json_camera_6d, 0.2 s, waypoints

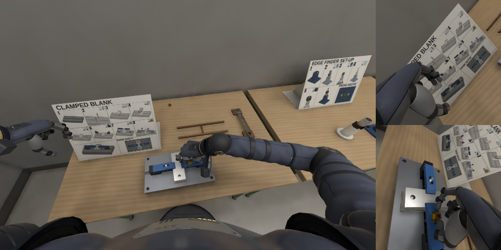R 6 166 614, 2 63 78, -93 -27 23, 8, tips 10 31 106, 27 63 108, 6 44 69, -10 41 62, -21 40 56. L -434 64 459, 0 59 81, -16 79 -58, 49, tips 15 -15 124, 24 -78 125, 6 -79 125, -10 -40 66, -21 -39 60. Base. Camera 680, 0 -59 -80
{"right": {"position": [0.006, 0.166, 0.614], "rotation": [-0.354, 0.733, -0.581, -0.935, -0.267, 0.234], "gripper": 0.008, "thumb": [0.010, 0.031, 0.106], "index": [0.027, 0.063, 0.108], "middle": [0.006, 0.044, 0.069], "ring": [-0.010, 0.041, 0.062], "little": [-0.021, 0.040, 0.056]}, "left": {"position": [-0.434, 0.064, 0.459], "rotation": [0.987, 0.129, -0.099, -0.162, 0.795, -0.585], "gripper": 0.049, "thumb": [0.015, -0.015, 0.124], "index": [0.024, -0.078, 0.125], "middle": [0.006, -0.079, 0.125], "ring": [-0.010, -0.040, 0.066], "little": [-0.021, -0.039, 0.060]}, "base": [0.000, 0.000, 0.000]}

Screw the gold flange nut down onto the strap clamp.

{"right": {"position": [0.006, 0.166, 0.614], "rotation": [-0.354, 0.733, -0.581, -0.935, -0.267, 0.234], "gripper": 0.002, "thumb": [0.008, 0.035, 0.106], "index": [0.029, 0.058, 0.108], "middle": [0.006, 0.045, 0.070], "ring": [-0.010, 0.041, 0.063], "little": [-0.021, 0.040, 0.057]}, "left": {"position": [-0.434, 0.064, 0.459], "rotation": [0.986, 0.130, -0.101, -0.165, 0.794, -0.585], "gripper": 0.049, "thumb": [0.015, -0.015, 0.124], "index": [0.023, -0.078, 0.125], "middle": [0.006, -0.078, 0.125], "ring": [-0.010, -0.041, 0.066], "little": [-0.021, -0.039, 0.060]}, "base": [0.000, 0.000, 0.000]}
